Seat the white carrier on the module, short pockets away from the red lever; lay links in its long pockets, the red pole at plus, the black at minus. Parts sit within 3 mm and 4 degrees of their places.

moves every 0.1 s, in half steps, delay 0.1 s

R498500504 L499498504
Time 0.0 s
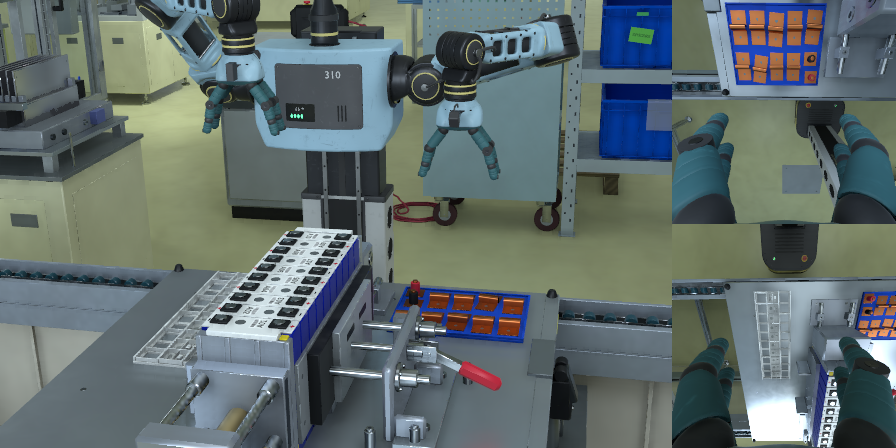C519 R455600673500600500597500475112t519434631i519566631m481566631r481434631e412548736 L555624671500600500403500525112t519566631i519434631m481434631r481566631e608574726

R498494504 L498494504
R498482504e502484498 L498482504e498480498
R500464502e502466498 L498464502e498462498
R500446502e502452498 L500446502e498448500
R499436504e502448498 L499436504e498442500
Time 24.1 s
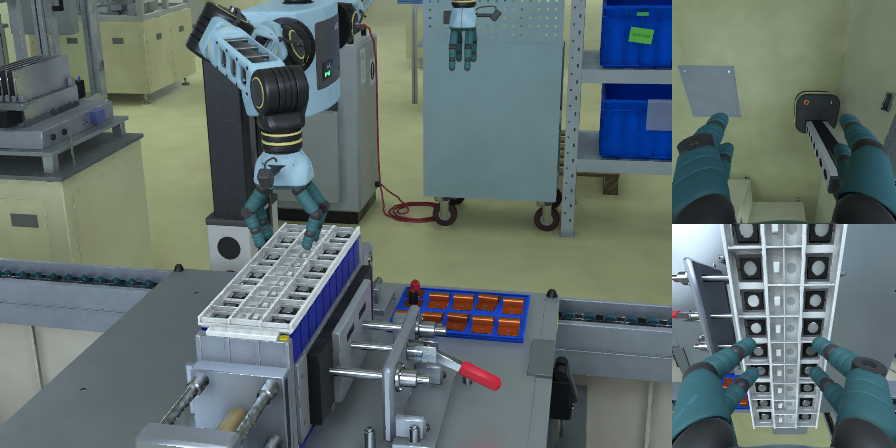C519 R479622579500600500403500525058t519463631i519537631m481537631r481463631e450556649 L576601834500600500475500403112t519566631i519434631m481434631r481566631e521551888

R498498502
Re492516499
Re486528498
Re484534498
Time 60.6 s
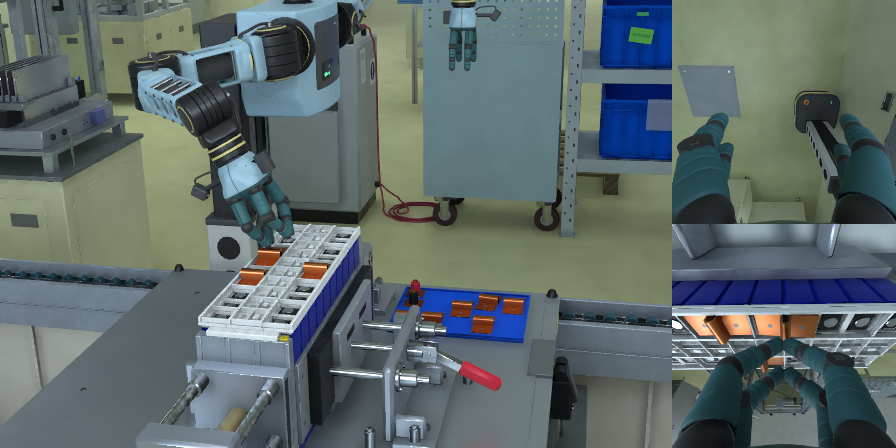C519 R474624590545588488525500597000t519493630i519507630m481507631r481494631e418578666 L576601835500600500475500403112t519566631i519434631m481434631r481566631e521551888

Rt500501500i500501500m500499499r500502499
Rt500504499i500494498m500493497r500508497
R498494502t500504498i500493497m500491496r500509496
R498484502504500499500t500499499i500499499m500498498r500502498
R498476502508500497500t500492500i500508500m500507499r500492499
R500482502513500496500t500488501i500512501m500512500r500487500
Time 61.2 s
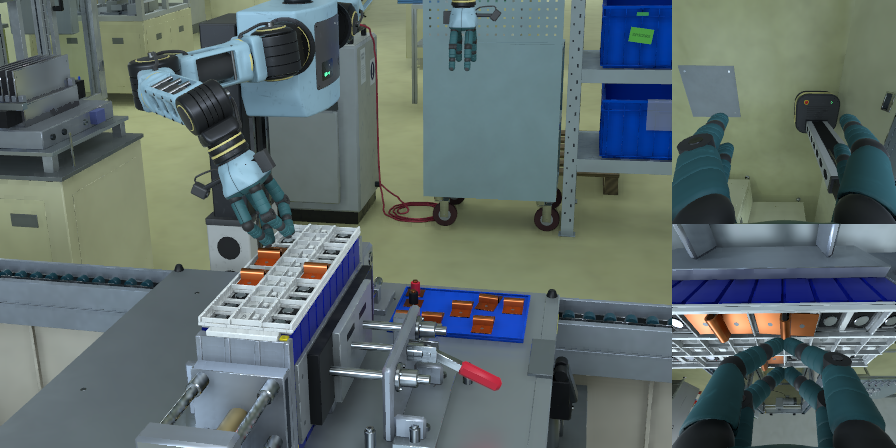C519 R474624590546588488525500597000t519493631i519506631m481507631r481494632e418578666 L576601835500600500475500403112t519566631i519434631m481434631r481566631e521551888

R500496500515500496500t500490501i500511501
R500512500
R500518502r500497500
R500514502
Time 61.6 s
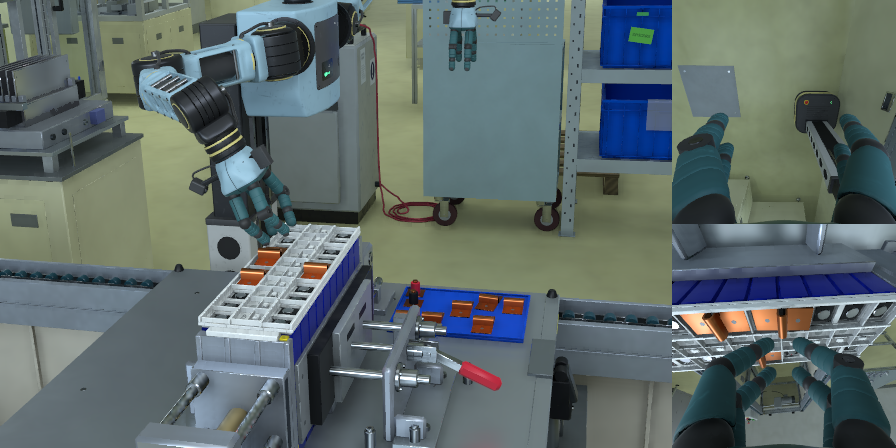C519 R474622590547588495525492596019t519482631i519517631m481517631r481483632e420577664 L576601835500600500475500403112t519566631i519434631m481434631r481566631e521551888

hold
hold
hold
hold
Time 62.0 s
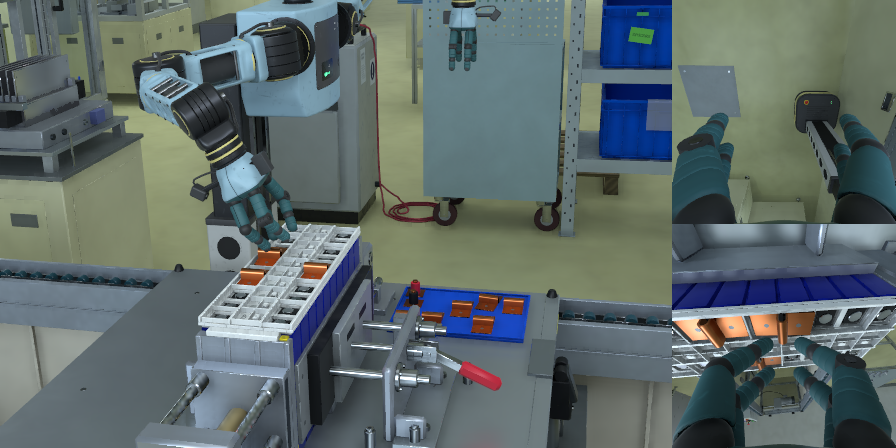C519 R474624590548588496525491596021t519481632i519519631m481519631r481482631e420577664 L576601835500600500475500403112t519566631i519434631m481434631r481566631e521551888

R498502502
R498506502500498500500
R498514502
R500518502
R500518502
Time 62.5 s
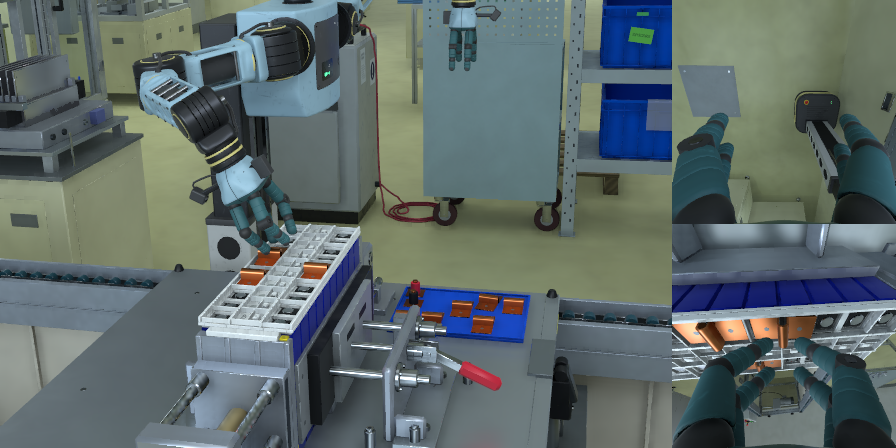C519 R474626590547588496524491597021t519481632i519519631m481519631r481482631e420578663 L576601835500600500475500403112t519566631i519434631m481434631r481566631e521551888

R500514502
hold
R498502504
hold
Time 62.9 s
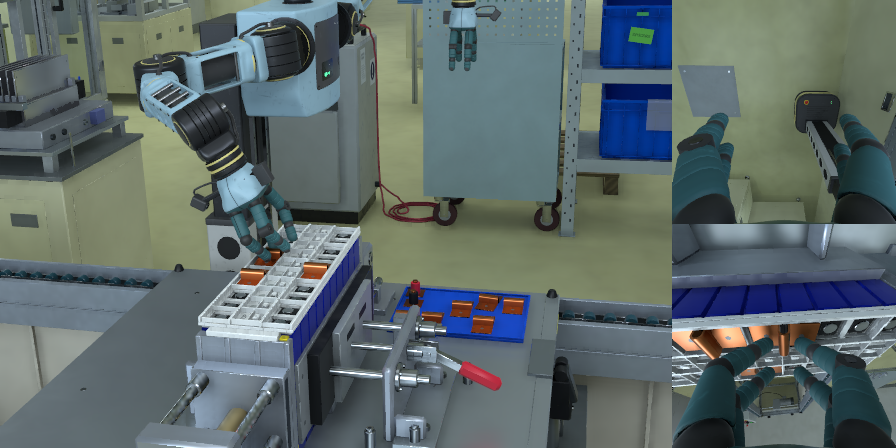C519 R474628590547588496524491597021t519481632i519519631m481519631r481482631e420578663 L576601834500600500475500403112t519566631i519434631m481434631r481566631e521551888

hold
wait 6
Rt500506500i500494500m500494500r500506500
hold
R500498502t500506500i500494500r500506500
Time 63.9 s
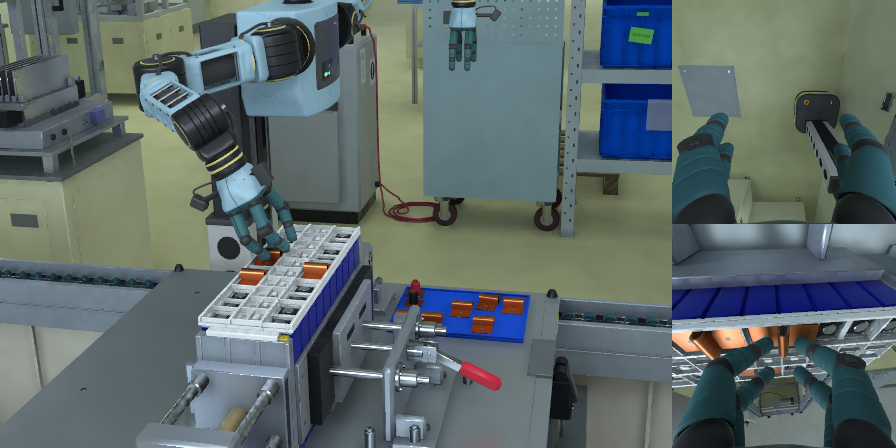C519 R474628590547588496524491597019t519483632i519518631m481518631r481483631e420578664 L576601835500600500475500403112t519566631i519434631m481434631r481566631e521551888

Rt500506500i500494500m500494500r500506500
Rt500506500i500494500m500494500r500506500
Rt500501499i500499499r500506499
Rm500494500r500506500
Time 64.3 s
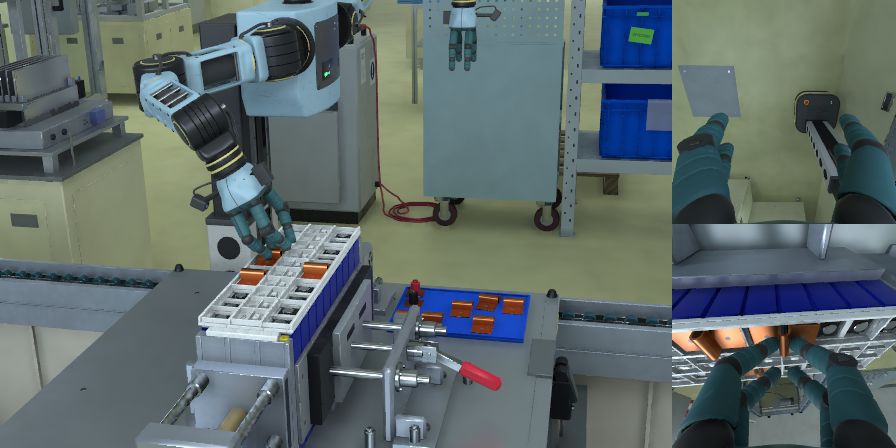C519 R474628590547588496524491597008t519488632i519513632m481511631r481490631e420578664 L576601835500600500475500403112t519566631i519434631m481434631r481566631e521551888

Rt500506498i500493498m500497499r500503499
Rt500509497i500488496m500493496r500507497
Rt500512496i500483494m500489494r500511494
Ri500483493m500488494r500511494
hold
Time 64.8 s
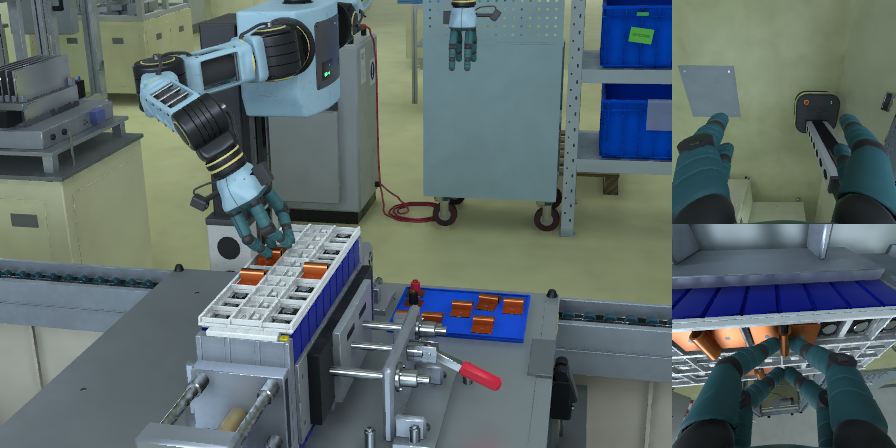C519 R474628590547588496524491597006t519490632i519512632m481506630r481495630e420578664 L576601835500600500475500403112t519566631i519434631m481434631r481566631e521551888

hold
R500494502
R499490504
R499482504
R498476504
R498476502496500499500
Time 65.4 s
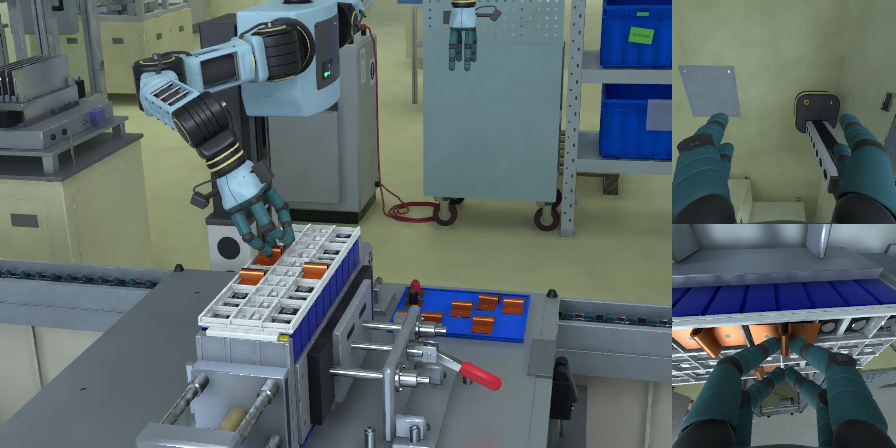C519 R474627590547588496524491597006t519490632i519512632m481506630r481495630e420578664 L576601834500600500475500403112t519566631i519434631m481434631r481566631e521551888

R498482502494500501500
R498490502490500503500e491502509
R498498504490500503500e488504513
R498502504490500503500
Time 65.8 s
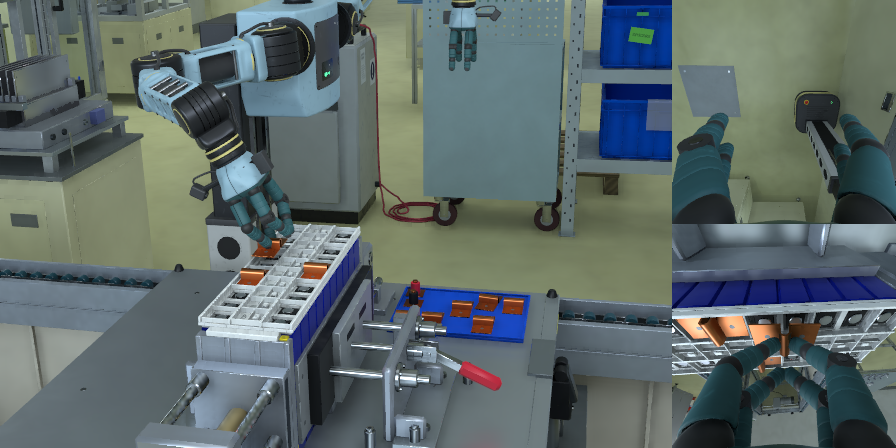C519 R474624590547588493524495597006t519490632i519512632m481506630r481495630e419577665 L576601835500600500475500403112t519566631i519434631m481434631r481566631e521551888

hold
R500500502496500501500
hold
hold
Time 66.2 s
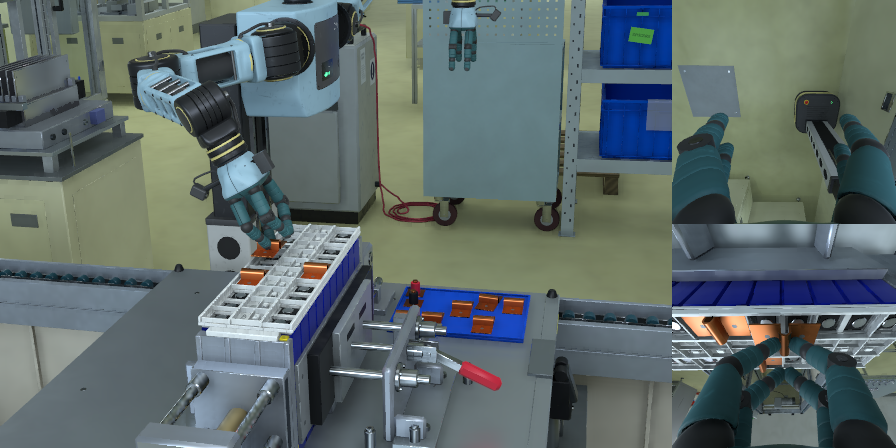C519 R474625590546588489524499597006t519490632i519512632m481506630r481495630e418577666 L576601835500600500475500403112t519566631i519434631m481434631r481566631e521551888

hold
R498502500
R496508498
R496514499
R498520500
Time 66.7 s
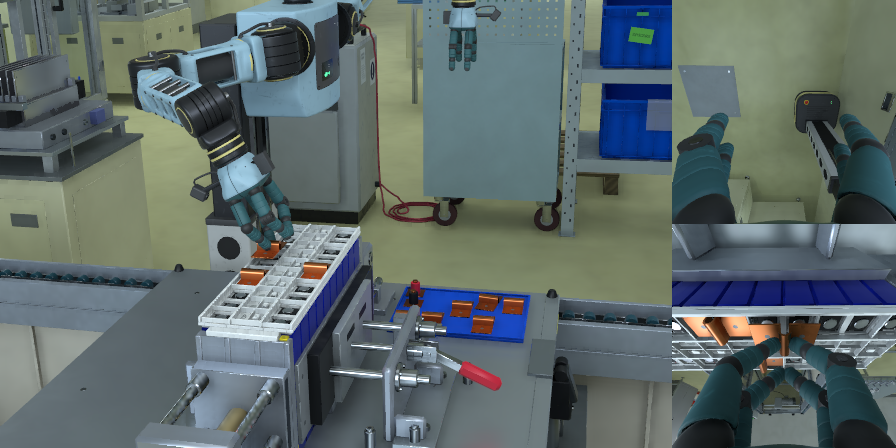C519 R474625590546588489524500597006t519490632i519512632m481506630r481495630e418578666 L576601835500600500475500403112t519566631i519434631m481434631r481566631e521551888

R500518502
R500516502
hold
hold
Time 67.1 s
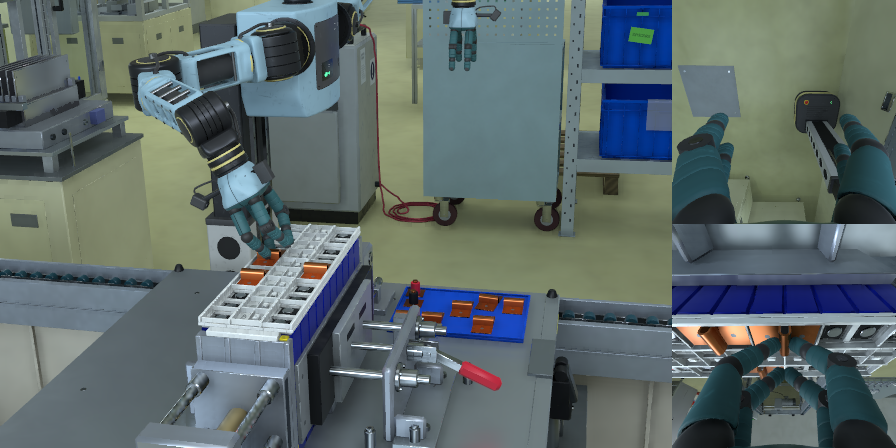C519 R474629589546588489524500597006t519490632i519512632m481506630r481495630e418578666 L576601834500600500475500403112t519566631i519434631m481434631r481566631e521551888

hold
Rt500508497i500487495m500492496r500508496
Rt500503499i500496499m500497499r500503499
Rt500499500i500501500m500501500r500499500
Rt500497500i500503500m500503500r500497500
R500498502t500495500i500505500m500505500r500495500
R500496502t500491499i500508499m500510500r500489500
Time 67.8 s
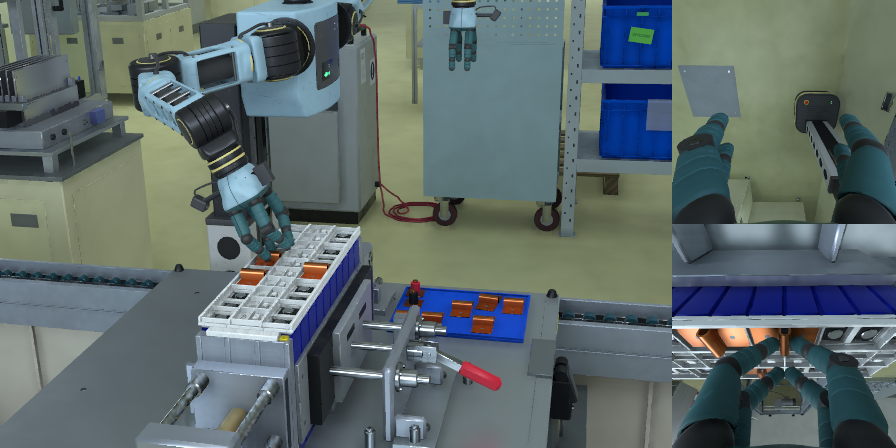C519 R474629590546588489524500597011t519487632i519515632m481508631r481493631e418578666 L576601835500600500475500403112t519566631i519434631m481434631r481566631e521551888

R500492502t500494499i500505499
R500484502i500502499
R503462504i500499499e500500500
R515444508t500501500r500498500e500492500
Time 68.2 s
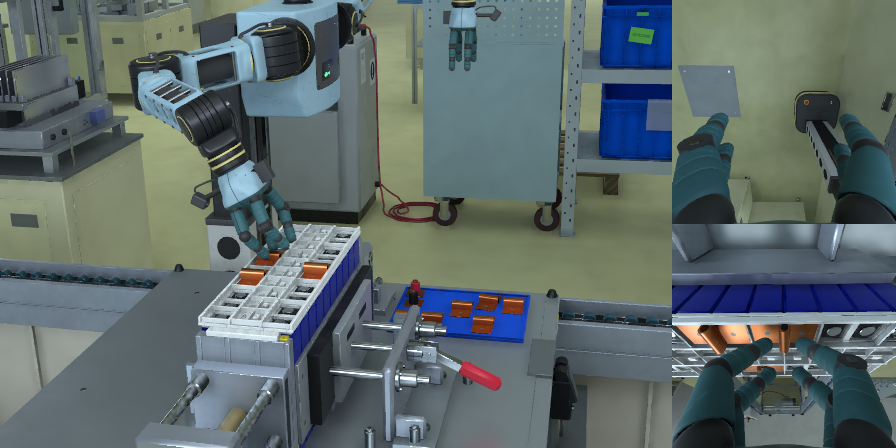C519 R474627590546588489524500597023t519481631i519520631m481517631r481483631e418578666 L576601835500600500475500403112t519566631i519434631m481434631r481566631e521551888

R550448522m500501500e505488493
R586466535e509486489
R613486545e514492486
R623496548e523490477
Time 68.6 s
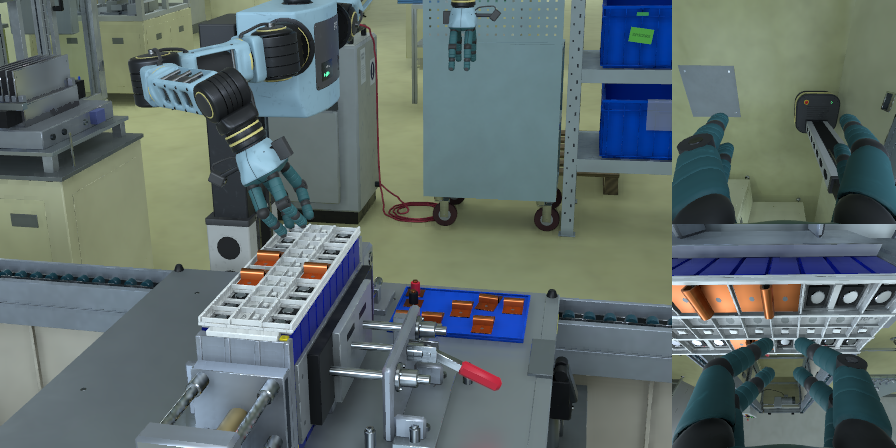C519 R484620593545588488525500597021t519482631i519519631m481518631r481482631e418576665 L576601835500600500475500403112t519566631i519434631m481434631r481566631e521551888

R623502548e532494470
R621506548e534496470
R618514551500502498500
R616522555
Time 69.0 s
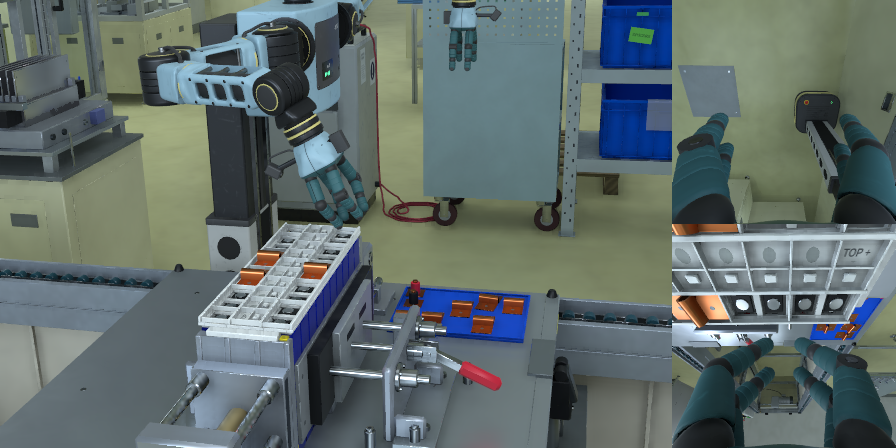C519 R505621601545589488525500597021t519482631i519519631m481518631r481481631e423575661 L576601835500600500475500403112t519566631i519434631m481434631r481566631e521551888

R611534561500504498500
R605546566500504500500
R596556569500506500500
R590564572500508498500
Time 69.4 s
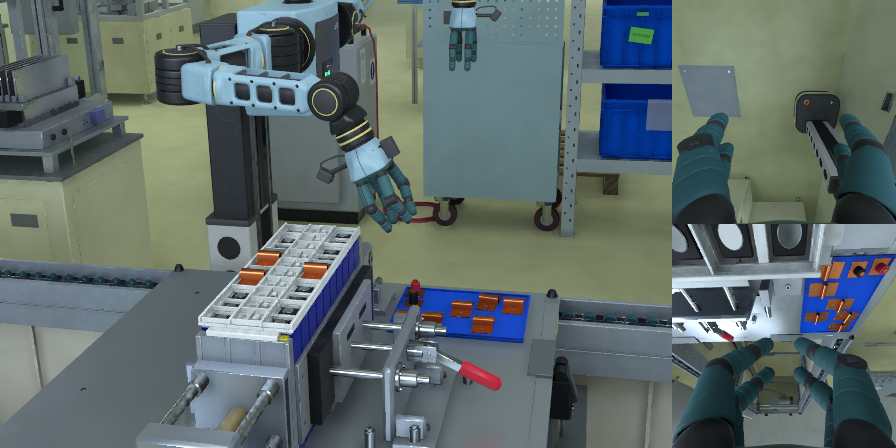C519 R525627612545589487527500596021t519482631i519519631m481518631r481481631e431573655 L576601835500600500475500403112t519566631i519434631m481434631r481566631e521551888

R583568573500508498500
R583570575500508498500
R583572575500506498500
R583572575498508500500
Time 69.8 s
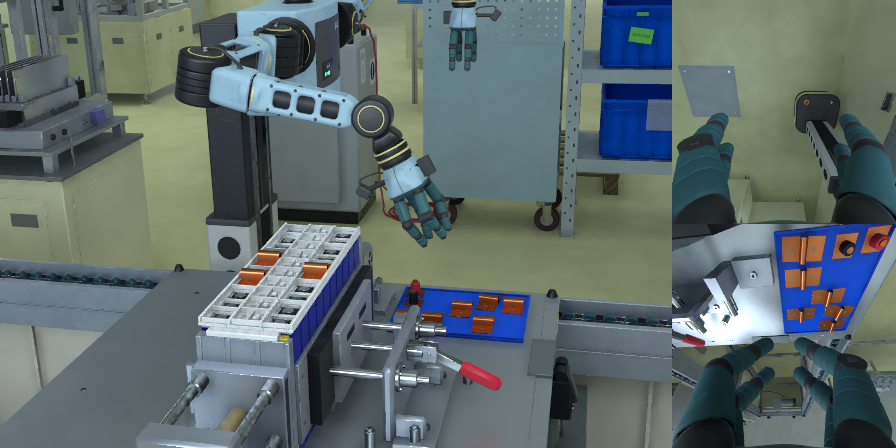C519 R540639624544588485532500595021t519482631i519519631m481518631r481481631e441573650 L576601835500600500475500403112t519566631i519434631m481434631r481566631e521551888

R583572575498508500500
R581570575500508500500
R581568573500506498500
R578568570500506498500
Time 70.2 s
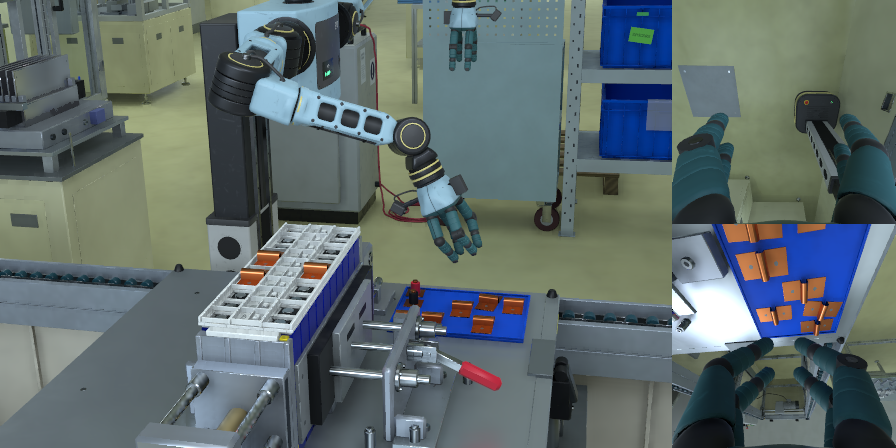C519 R555652637543589483536500593021t519482631i519519631m481518631r481481631e457576645 L576601835500600500475500403112t519566631i519434631m481434631r481566631e521551888

R571568563498506500500e599528500
R560566554498508500500e594524506
R542564538
R525560523
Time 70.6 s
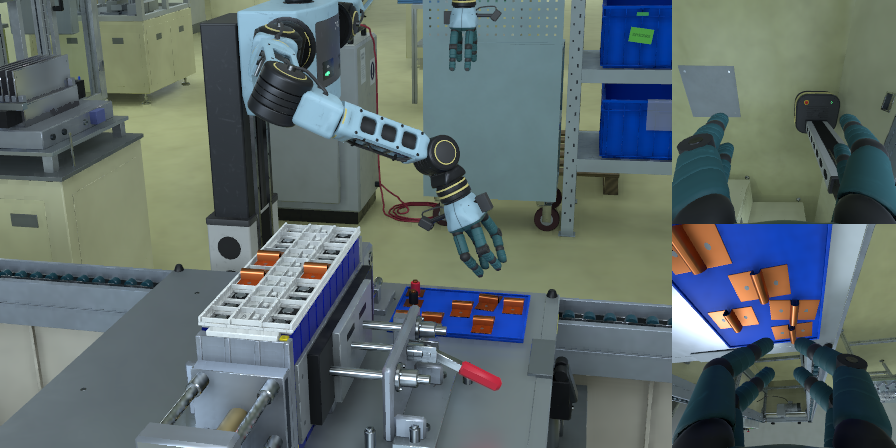C519 R567664648543589481540500592021t519482631i519519631m481518631r481481631e474581645 L576601835500600500475500403112t519566631i519434631m481434631r481566631e521551888

R511550511
R501538504
R498522500
hold
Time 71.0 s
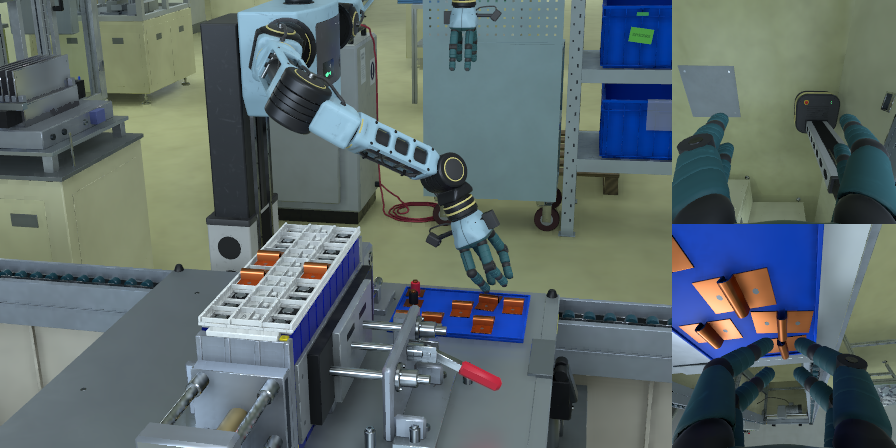C519 R570672650543588481541500591021t519482631i519519631m481518631r481481631e481584646 L576601835500600500475500403112t519566631i519434631m481434631r481566631e521552888

hold
hold
R500502500
R500508500500498500500
R500514500
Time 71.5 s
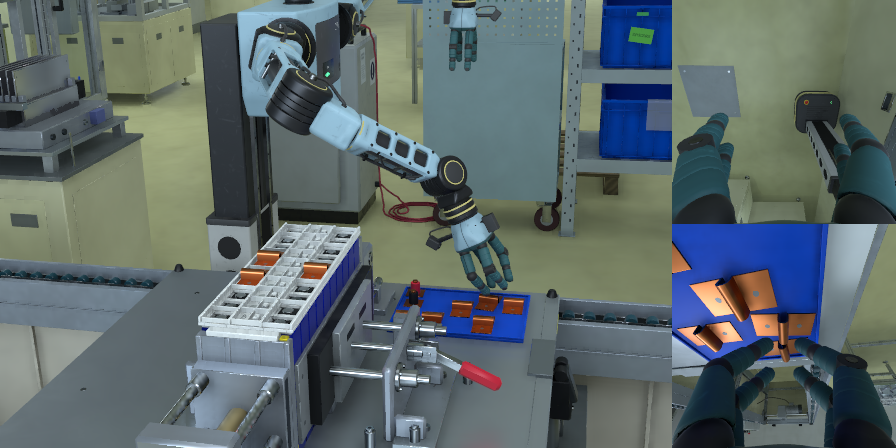C519 R570673650543588481540501591021t519482631i519519631m481518631r481481631e482585647 L576601835500600500475500403112t519566631i519434631m481434631r481566631e521552888

R498520500
R498520500
R498516500
hold
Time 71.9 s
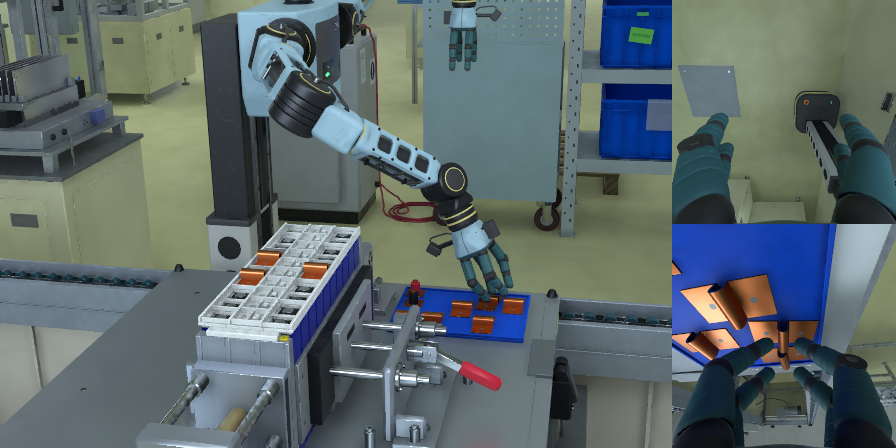C519 R570677650543588481540501592021t519482631i519519631m481518631r481481631e483586647 L576601835500600500475500403112t519566631i519434631m481434631r481566631e521552888

hold
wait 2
Rt500505500i500496500m500495500r500504500
hold
Ri500496500r500504500
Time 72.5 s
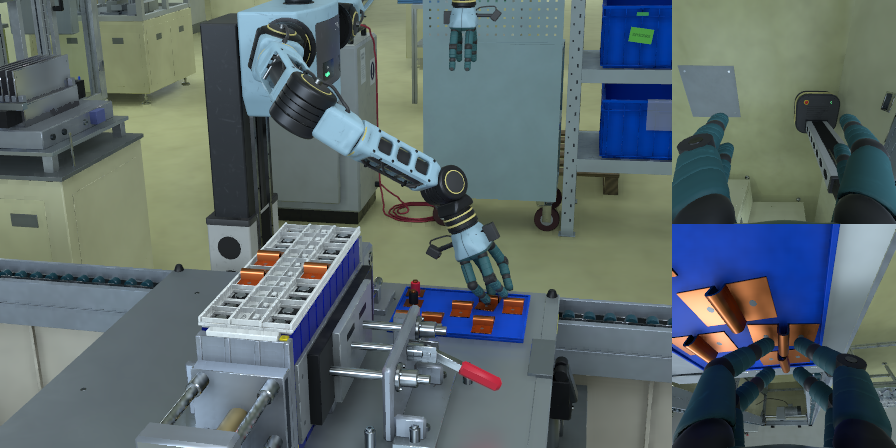C519 R570677650543588481540501592017t519484631i519517631m481517631r481483631e483586647 L576601835500600500475500403112t519566631i519434631m481434631r481566631e521552888

Rt500505500i500496500m500495500r500504500
Rt500505500i500496500m500495500r500504500
Rt500505500i500496500r500504500
Rt500499500i500501500m500495500r500504500
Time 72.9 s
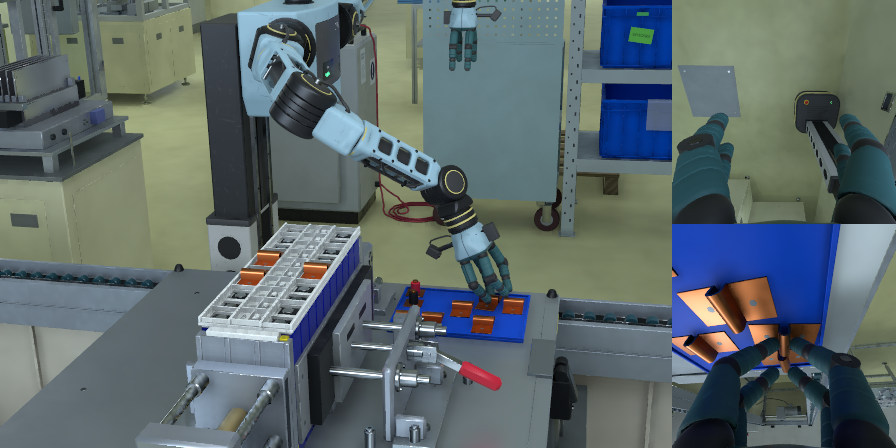C519 R570677650543588481540501592009t519489631i519513631m481511631r481488631e483586647 L576601835500600500475500403112t519566631i519434631m481434631r481566631e521552888

Rm500495500r500504500
Ri500500499m500495500r500504500
Rm500496500r500504500
Rr500504500
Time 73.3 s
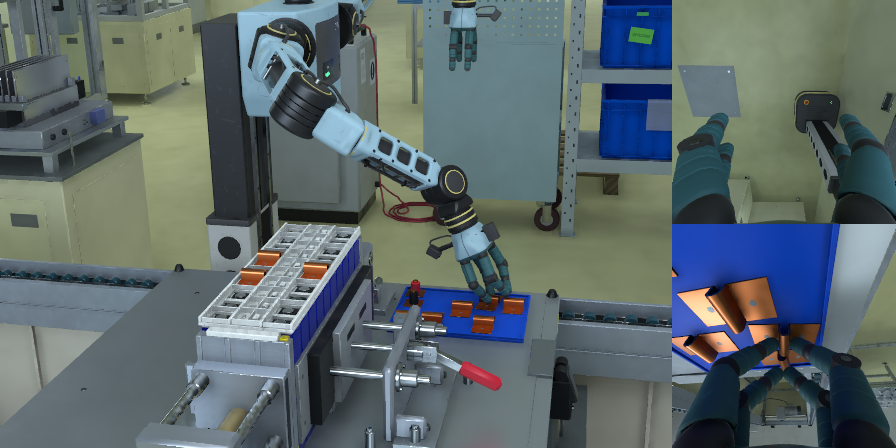C519 R570677650543588481540501592011t519487631i519514631m481506631r481492631e483586647 L576601835500600500475500403112t519566631i519434631m481434631r481566631e521552888

Rt500503499i500497499m500497498r500503499
Rt500507497i500492497m500492495r500508496
Rt500510496i500487495m500487493r500512493
Rr500512494
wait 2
R498496502
R500490502
R500482502
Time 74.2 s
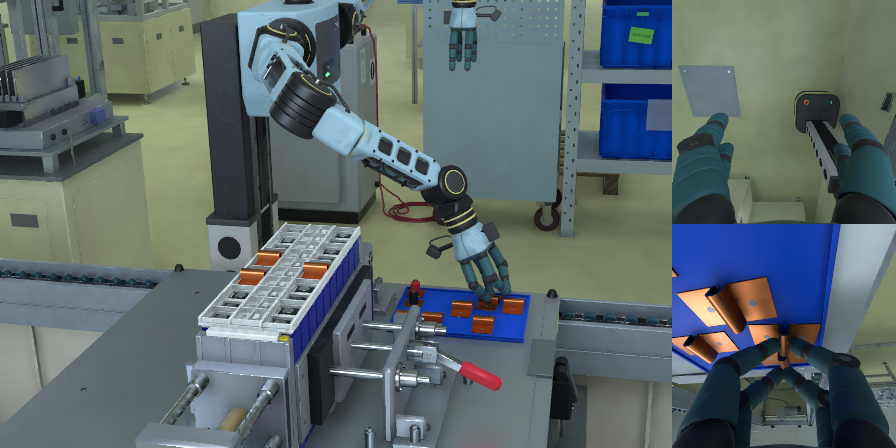C519 R570677650543588481540501592006t519490630i519512630m481505630r481494630e483586647 L576601835500600500475500403112t519566631i519434631m481434631r481566631e521552888

R498474500
R494456499
R487438494
R466420482500498500500
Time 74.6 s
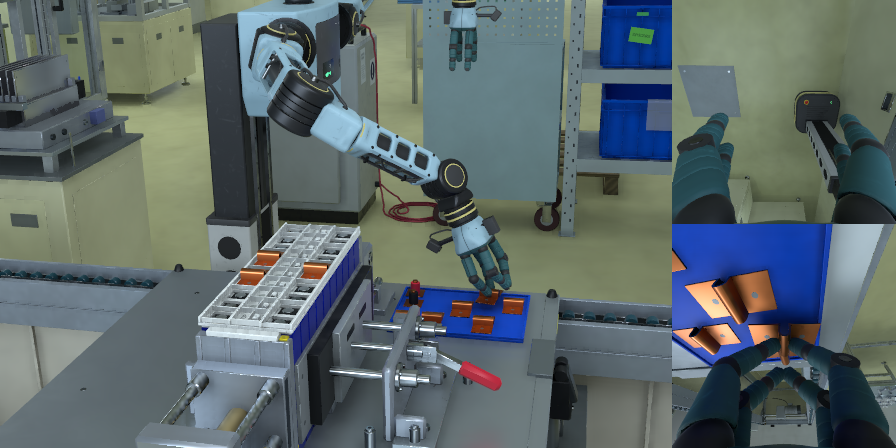C519 R570673650543588481540501592006t519490630i519512630m481505630r481494630e482585647 L576601835500600500475500403112t519566631i519434631m481434631r481566631e521552888

R442412466500494500500
R423412454
R416414447502492500500
R412416444502492500500
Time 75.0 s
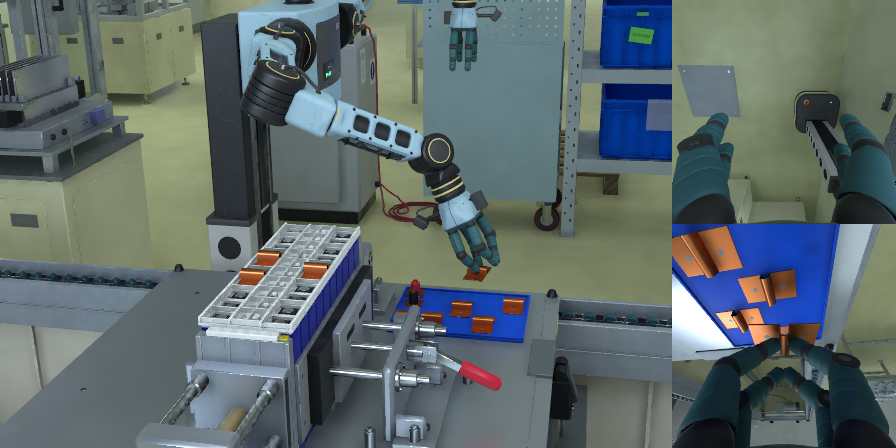C519 R562659645543588482538501593006t519490630i519512630m481505630r481494630e468579644 L576601835500600500475500403112t519566631i519434631m481434631r481566631e521552888

R414416445500492500500
R412416444500492500500
R412414446500492500500
R412414446500492500500e409492535
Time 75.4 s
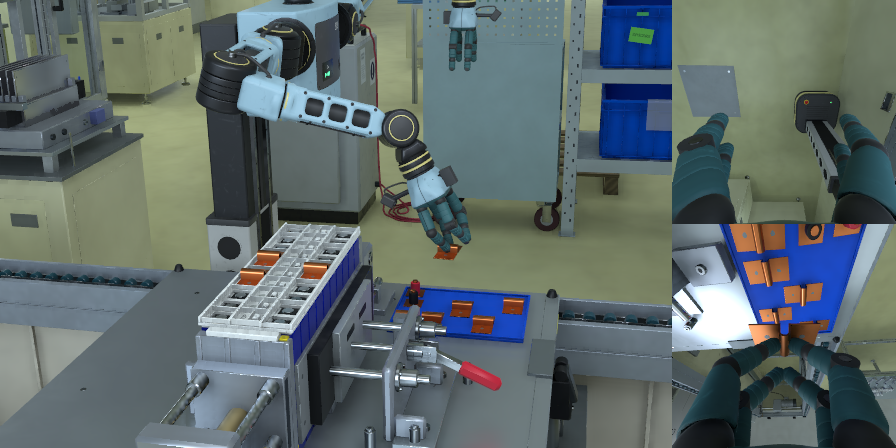C519 R547644635544588484533500594006t519490630i519512630m481505630r481494630e449575647 L576601835500600500476500403112t519566631i519434631m481434631r481566631e521551888

R412414446500492500500e417498538
R408418446500492500500e424504541
R402424447500492500500e430504542
R394438448e434506546
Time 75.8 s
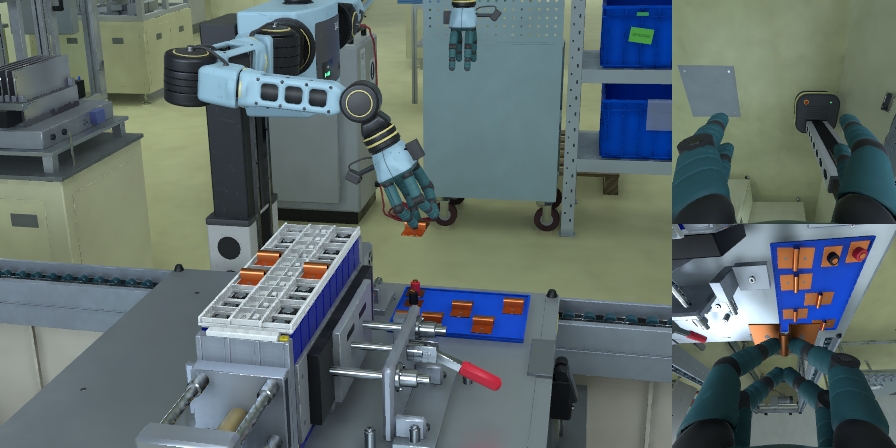C519 R532630626545588486529500596006t519490630i519512630m481505630r481494630e433573653 L576601835500600500475500403112t519566631i519434631m481434631r481566631e521551888

R385448453500496500500e435506550
R378464458e437504554
R374478464500498502500e440510559
R373490468500498502500
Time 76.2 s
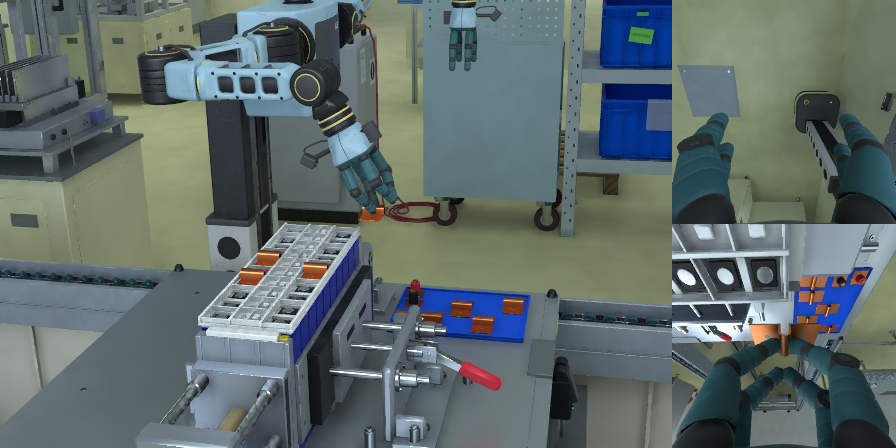C519 R513620617546588487526500597006t519490630i519512630m481505630r481494630e421574662 L576601835500600500475500403112t519566631i519434631m481434631r481566631e521551888

R375498472
R382500475
R394500478e468510544
R414508481
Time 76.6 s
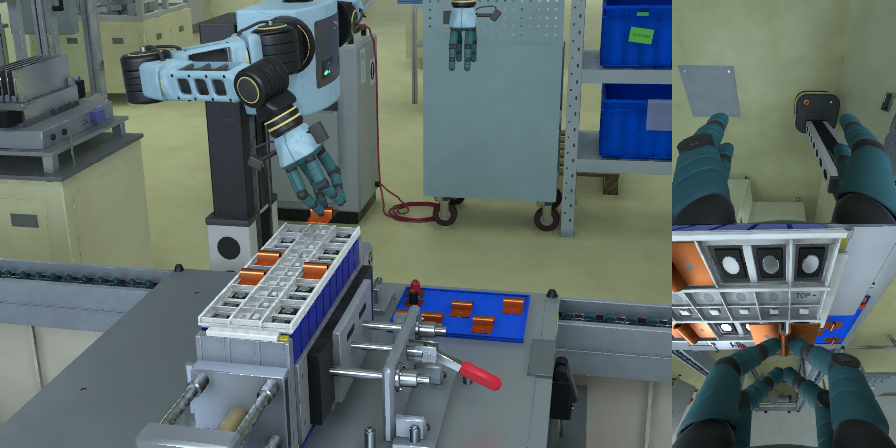C519 R492619612546588488525500597006t519490630i519512630m481505630r481494630e413576672 L576601835500600500476500403112t519566631i519434631m481434631r481566631e521551888

R435520486
R461526491
R478528495500500500500
R492518499
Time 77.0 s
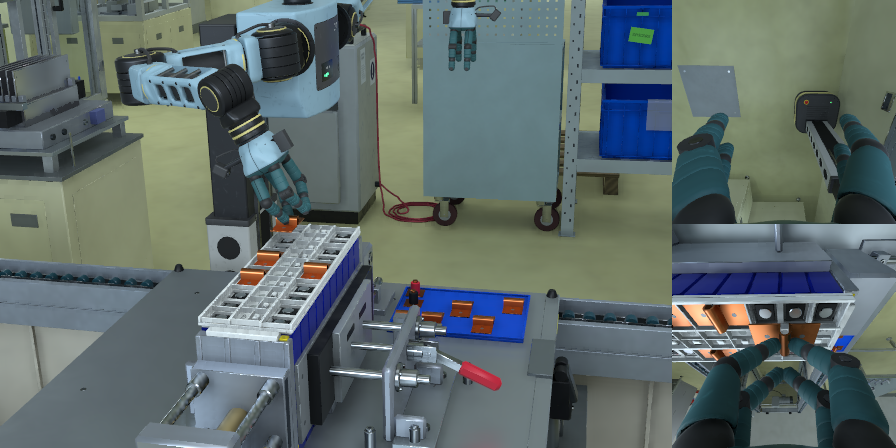C519 R480622609546588488525500597006t519490630i519512630m481505630r481494630e409578677 L576601835500600500475500403112t519566631i519434631m481434631r481566631e521551888

hold
hold
hold
R498504500
R498508500500498500500
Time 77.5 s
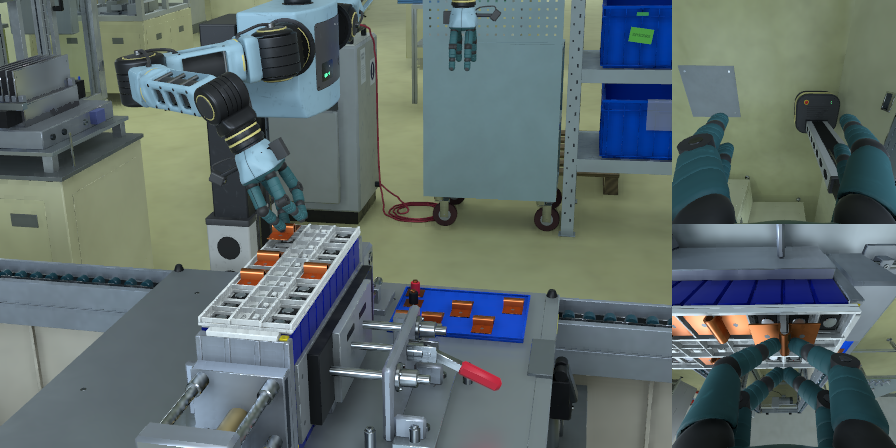C519 R479624609546588488525500597006t519490630i519512630m481505630r481494630e409578677 L576601835500600500475500403112t519566631i519434631m481434631r481566631e521551888

R498516500
R500520500t500506498i500487495
R500520500
R500516500
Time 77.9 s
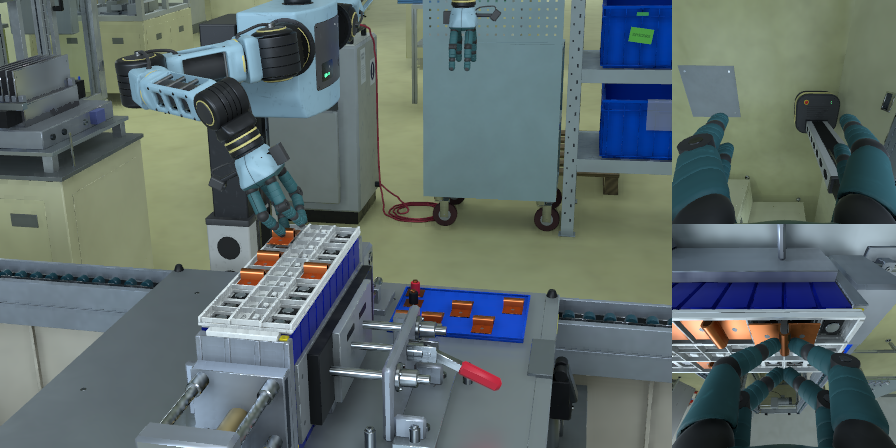C519 R479627608546588489524500597006t519490630i519512630m481505630r481494630e409579677 L576601835500600500475500403112t519566631i519434631m481434631r481566631e521551888

hold
hold
R498500502
hold
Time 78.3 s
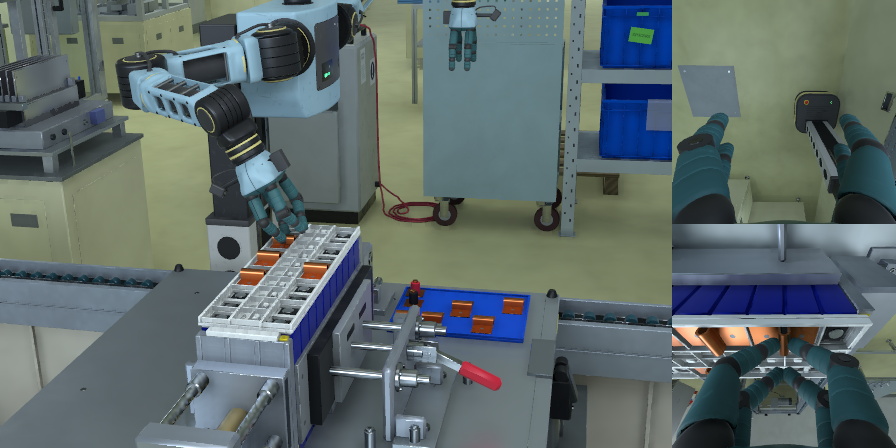C519 R479629608546588489524500597006t519489631i519511630m481505630r481494630e409579677 L576601835500600500475500403112t519566631i519434631m481434631r481566631e521551888

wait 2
Rt500506498i500491496m500491496r500508496
R500498502t500502499i500497499m500497499r500503499
Rt500499500i500501500m500501500r500499500
Rt500497500i500503500m500503500r500497500
Rt500495500i500505500m500505500r500495500
R498498500t500492500i500509500m500511500r500491500
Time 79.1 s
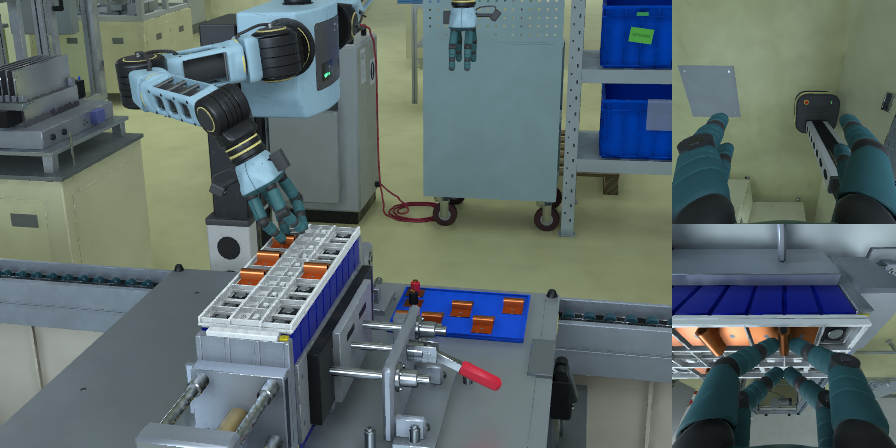C519 R479629608546588488524500597010t518487631i519513631m481507631r481492631e409579677 L576601835500600500475500403112t519566631i519434631m481434631r481566631e521551888

R498492500t500495500i500505500r500491500
R500484502i500502500m500508500e500504502
R505462507e500496500
R516444516e502490496
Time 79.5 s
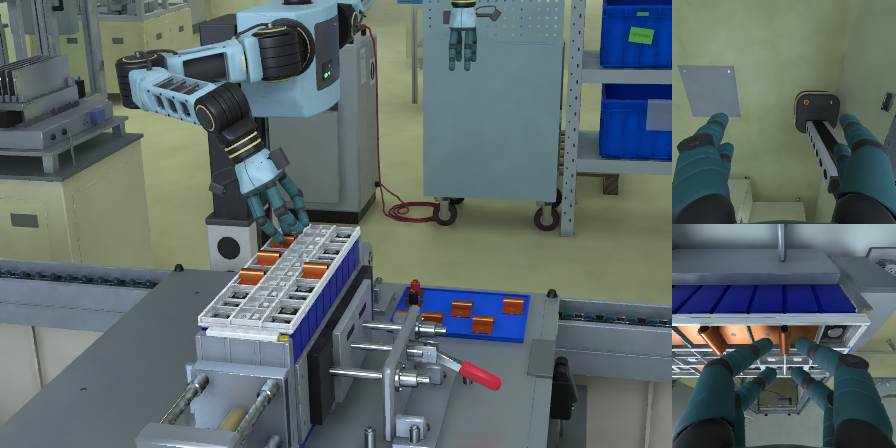C519 R479628608546588489524500597022t518481631i519519631m481516631r481483631e409579677 L576601835500600500475500403112t519566631i519434631m481434631r481566631e521551888

R546450538e500488498
R575468562e503486494
R597492579e505490491
R606504584e513488479
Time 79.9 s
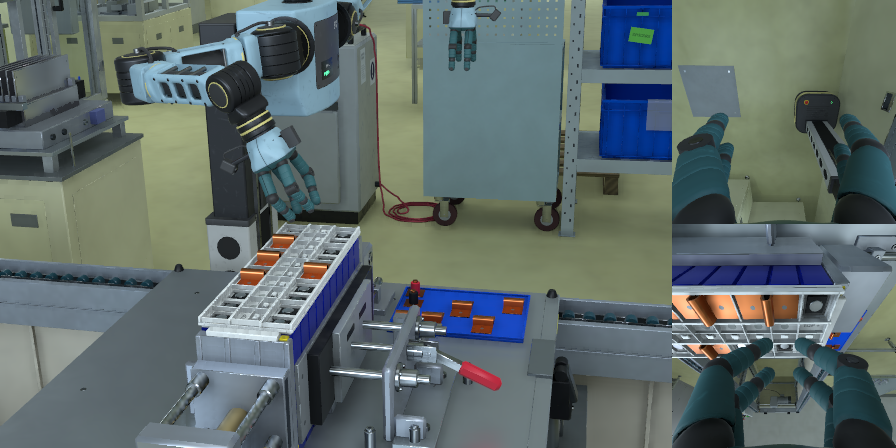C519 R485620613546588488524500597022t518481631i519519631m481518631r481482631e409577677 L576601835500600500476500403112t519566631i519434631m481434631r481566631e521551888

R611514581e522488467
R613524575e536490452
R615536563502500498500e548492440
R618548553e564492425
